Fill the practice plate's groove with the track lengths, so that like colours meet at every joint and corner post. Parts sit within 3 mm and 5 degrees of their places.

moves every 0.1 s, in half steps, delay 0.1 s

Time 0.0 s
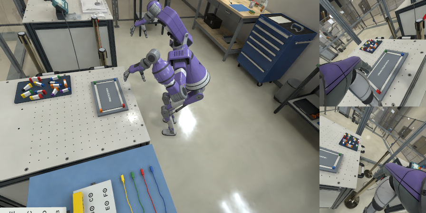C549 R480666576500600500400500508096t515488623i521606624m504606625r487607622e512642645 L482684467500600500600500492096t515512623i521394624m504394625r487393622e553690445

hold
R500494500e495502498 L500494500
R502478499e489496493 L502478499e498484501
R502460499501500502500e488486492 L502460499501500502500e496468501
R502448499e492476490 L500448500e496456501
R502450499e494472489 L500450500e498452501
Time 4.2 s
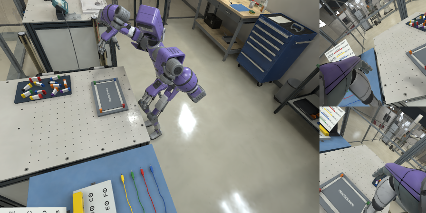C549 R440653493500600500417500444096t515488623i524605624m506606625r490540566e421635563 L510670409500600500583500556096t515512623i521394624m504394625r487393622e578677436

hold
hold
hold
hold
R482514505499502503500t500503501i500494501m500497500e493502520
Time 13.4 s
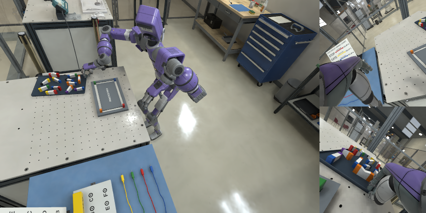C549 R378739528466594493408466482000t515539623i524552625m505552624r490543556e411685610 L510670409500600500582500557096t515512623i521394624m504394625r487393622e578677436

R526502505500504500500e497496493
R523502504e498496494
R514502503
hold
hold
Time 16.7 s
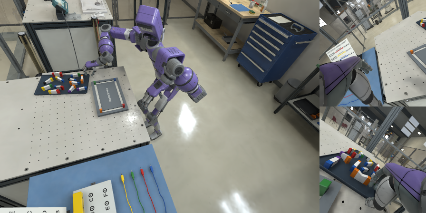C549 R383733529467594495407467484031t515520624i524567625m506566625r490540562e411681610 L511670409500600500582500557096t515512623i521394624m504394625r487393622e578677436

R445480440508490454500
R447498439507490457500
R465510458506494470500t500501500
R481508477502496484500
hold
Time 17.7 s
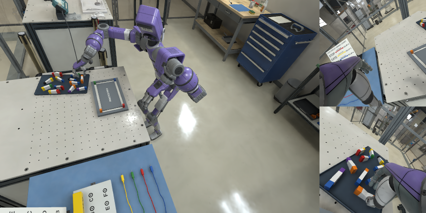C549 R373728516500600500403500476027t515525624i524567625m506568625r490540566e407676598 L511670409500600500582500557096t515512623i521394624m504394625r487393622e578677436

R500502500
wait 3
R500498500 L500498500
R500484500e502496499 L503486501e500490500
R500462500e506488500 L503466503499500503500e501472502
R500446500498500501500e509476501 L503448503e506454504
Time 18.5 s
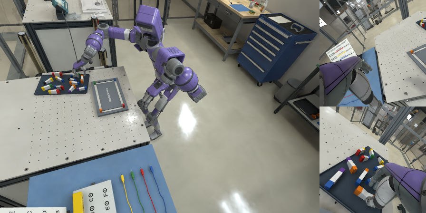C549 R373727517500600500403500476027t515525624i524567625m506568625r490540566e408676598 L511669409500600500583500557096t515512623i521394624m504394625r487393622e578676436

R500442500e511470500 L501446502e508440505
R500448500e512468498 L500448500e509438507
R500460500e513468495 L499458498e509446507
R500480500502500499500e513476495 L497476497e507462506
R501504502e507498495 L497500497501500497500e501486502
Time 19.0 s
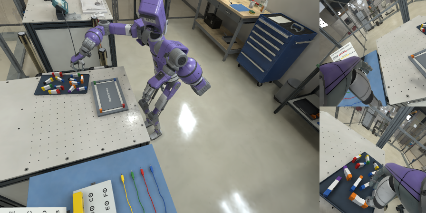C549 R372713516499600499403499476027t515525624i524567625m506568625r490540566e410668598 L511656409499600499582501557096t515512623i521394624m504394625r487393622e580661438

R500510500 Le497498499
hold
hold
hold
B500500501
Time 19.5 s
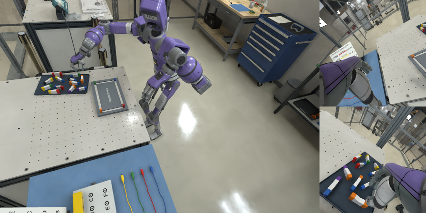C549 R372714516500600500403500476027t515525624i524567625m506568625r490540566e411668597 L511656409500600500582500557096t515512623i521394624m504394625r487393622e581660438

B499499507
B498499518
R503498501 B497498531
B496497543
L500500500 B495496552
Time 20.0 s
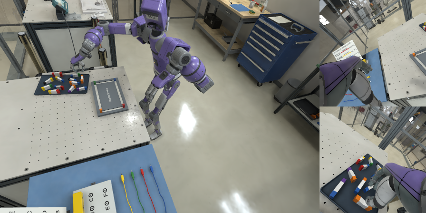C549 R375714510500600500404500472027t515525624i524567625m506568625r490540566e410668593 L518656409500600500580500560096t515512623i521394624m504394625r487393622e586660441

B494495562
B493495569
B493494576
B492494580
B492494581
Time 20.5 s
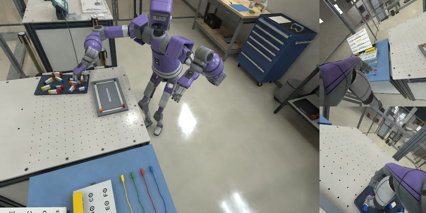C549 R389714481500600500413500451027t515525624i524567625m506568625r490540566e405668569 L551656415500600500564500577096t515512623i521394624m504394625r487393622e611660462

B492494582
B493494580
B493494578
B493494574
B493495566
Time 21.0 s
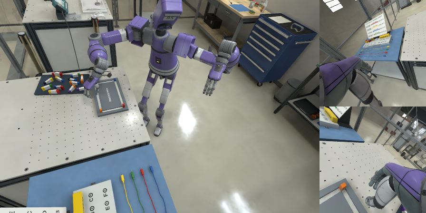C549 R417714450500600500431500428027t515525624i524567625m506568625r490540566e406668539 L591656433500600500539500592096t515512623i521394624m504394625r487393622e635660495

B494496557
B495496550
B496497539
B497498526
B499499514
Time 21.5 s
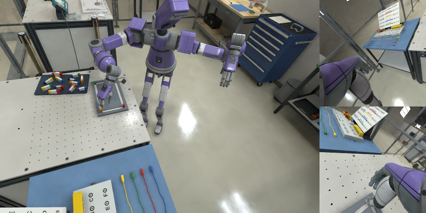C549 R441714434500600500447500416027t515525624i524567625m506568625r490540566e412668519 L615656452500600500520500598096t515512623i521394624m504394625r487393622e645660521

hold
hold
hold
R500500500
hold
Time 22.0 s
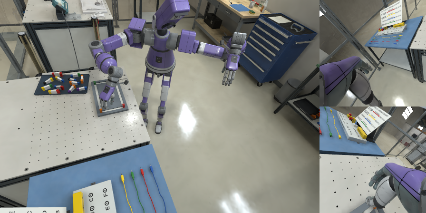C549 R444714432500600500449500414027t515525624i524567625m506568625r490540566e413668517 L617656454500600500518500598096t515512623i521394624m504394625r487393622e646660524

hold
hold
R484502519500506500500
R465506543500512500500
R444510566500518500500
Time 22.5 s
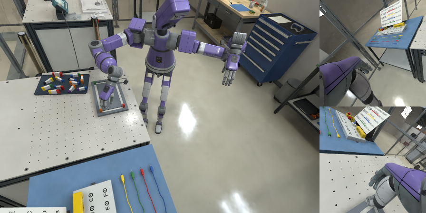C549 R442714435500600500446500416027t515525624i524567625m506568625r490540566e413668518 L617656454500600500518500598096t515512623i521394624m504394625r487393622e646660524

R433514581500520500500
R422514592502524499500
R419514597502526499500
R418516600502526499500
R417516598500526500500
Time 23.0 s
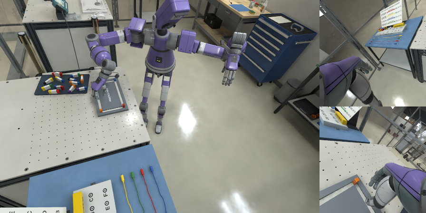C549 R423717457500600499430500428027t515525624i524567625m506568625r490540566e402667538 L617656454500600500518500598096t515512623i521394624m504394625r487393622e646660524

R417514598500526500500
R416514600502528499500
R419508597502526499500
R417502598503526501500
R416500598503528501500
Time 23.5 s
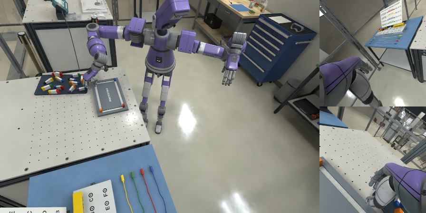C549 R402721482500600500416500446027t515525624i524567625m506568625r490540566e397662564 L617656454500600500518500598096t515512623i521394624m504394625r487393622e646660524

R414500601500528500500
R416502600500528500500e520470591
R419504597502526499500
R425514589502524499500
R439526575500520500500
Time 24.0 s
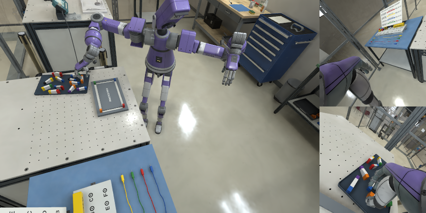C549 R380721508500600500405500468027t515525624i524567625m506568625r490540566e401653587 L617656454500600500518500598096t515512623i521394624m504394625r487393622e646660524

R459534550501514502500
R479536523
R494524507
R498510501500500500500
hold
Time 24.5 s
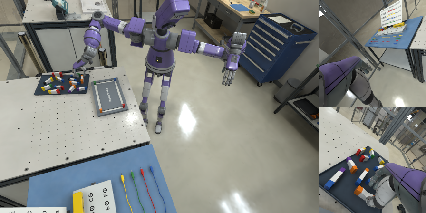C549 R373728516500600500403500476027t515525624i524567625m506568625r490540566e403651592 L617656454500600500518500598096t515512623i521394624m504394625r487393622e646660524

R502500499
hold
R500508500
R500518500
R500528500
R500532500t500503500i500498500m500497500
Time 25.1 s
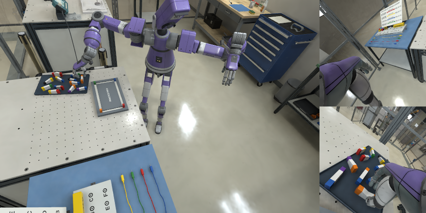C549 R373730516500600500403500476027t515525624i524567625m506568625r490540566e403651592 L617656454500600500518500598096t515512623i521394624m504394625r487393622e646660524

R501526502500502500500i500499500m500498500
R500518500t500507499i499497500m500496499r500500498
Rt499500500i500500501m500499500r500500501
Rt500504499i500498500m500498499r500500499
R500500500t500499500m500499500r500500501
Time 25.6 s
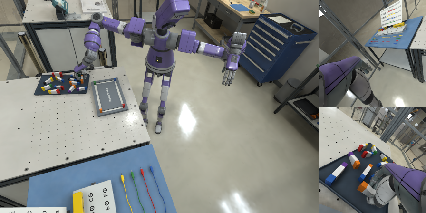C549 R373736516500600500403500477020t515530624i523565625m506564625r490540565e402652589 L617656454500600500518500598096t515512623i521394624m504394625r487393622e646660524

Rt500503500i500494499m500495500
Ri500495500m500496501
Rt500503500i500496500m500496500
Rt500503500i500496500m500495500
Rt500501500i500495500m500495500
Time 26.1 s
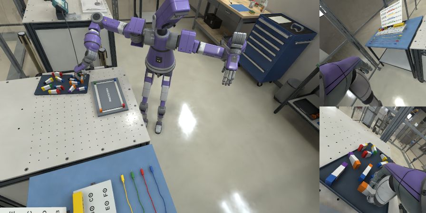C549 R373736516500600500403500477013t515532624i524560625m507560625r490540566e402652589 L617656454500600500518500598096t515512623i521394624m504394625r487393622e646660524

Ri500499500m500499500
Rt501505498i499499499m500499498r500500499
Rt501508498i499499499m499499498r500500497
Rt501509498i499497499m499497498
Rt500507499r500500497
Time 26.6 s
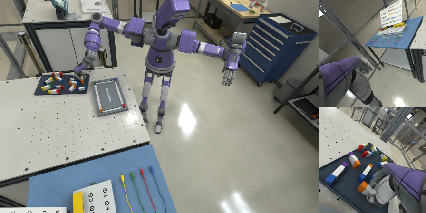C549 R373736516500600500403500477011t515533624i523559625m506559625r490540564e402652589 L617656454500600500518500598096t515512623i521394624m504394625r487393622e646660524

Ri500496499m500496499r500500497
hold
Rr500500497
R500490500
R500472500
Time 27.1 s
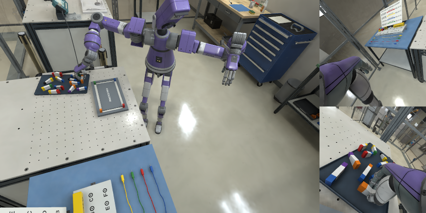C549 R373736516500600500403500477010t515533624i524559625m506559625r490540560e402652589 L617656454500600500518500598096t515512623i521394624m504394625r487393622e646660524

R504448499r500501498e509496522
R506430493
R521428471500498500500
R546446435500496500500
R567468406500494500500
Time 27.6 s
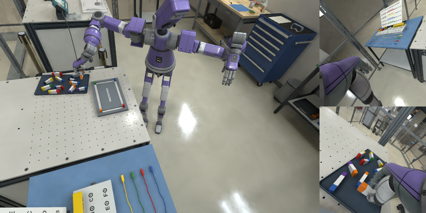C549 R376721513500600500403500476010t515533624i524559625m506559625r490541558e403651592 L617655455500600500518500598096t515512623i521394624m504394625r487393622e646660524

R575488394502494499500
R580496390500494500500
R578500391500494500500
R579500393500494500500
R579500393500494500500
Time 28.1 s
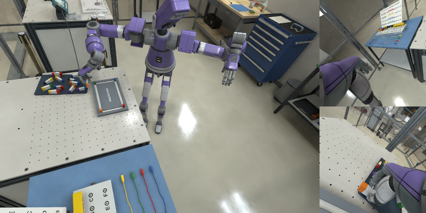C549 R395718486500600501404500471010t515533624i524559625m506559625r490541557e398660568 L617656454500600500518500598096t515512623i521394624m504394625r487393622e646660524

R580500390498492501500e517532376
R580500390498492501500e526524377
R577504398500494500500
R570512407500494500500
R553520426
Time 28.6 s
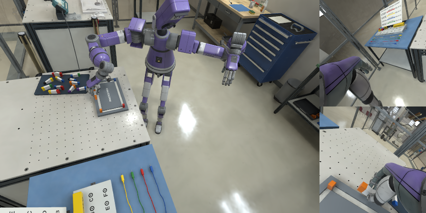C549 R416719458500600501406500465010t515533624i524559625m506559625r490541557e403668537 L617656454500600500518500598096t515512623i521394624m504394625r487393622e646660524

R537528450
R520526473
R507514491497498499500
hold
hold
